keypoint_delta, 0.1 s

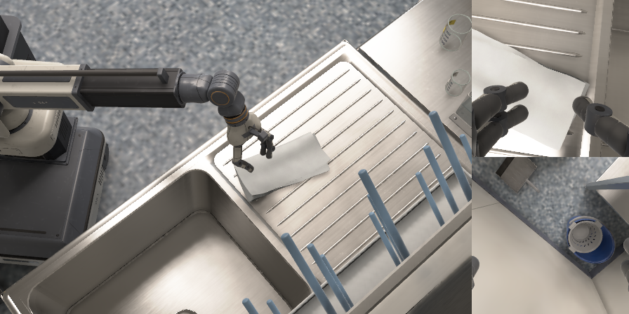R -846 1395 255, 0 100 0, 100 0 -9, 126, tips 0 -75 146, 12 74 147, -12 74 147. L 51 1408 632, 34 88 -33, -69 0 -72, 40, tips 0 29 146, 12 -28 147, -12 -28 147. Camera 2418, 0 91 41, 100 0 0

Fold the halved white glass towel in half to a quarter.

R500500500500500500500500500 L505492511514496499503501520t500501500i500500500m500500500
